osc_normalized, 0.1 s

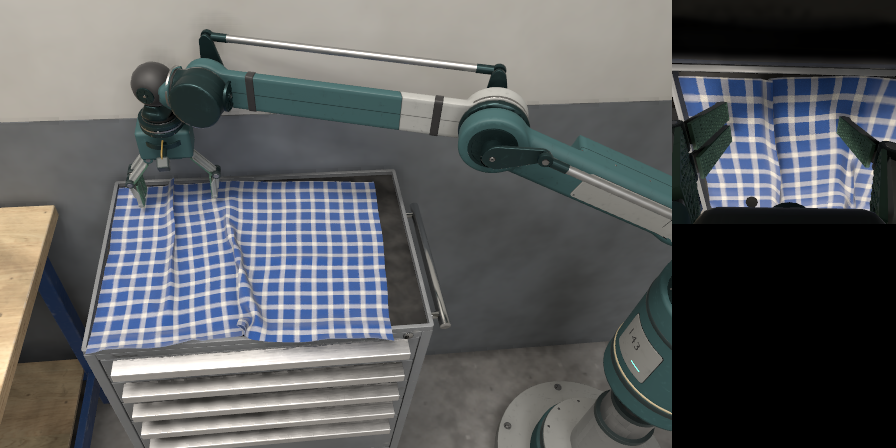R 1183 -369 29, 0 0 -100, -100 0 0, 150. Camera 963 621 1014, -10 -66 -74, -99 11 4

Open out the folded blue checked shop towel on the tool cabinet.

[-0.033, 0.018, 0.101, 0.001, 0.003, 0.013, -0.83]
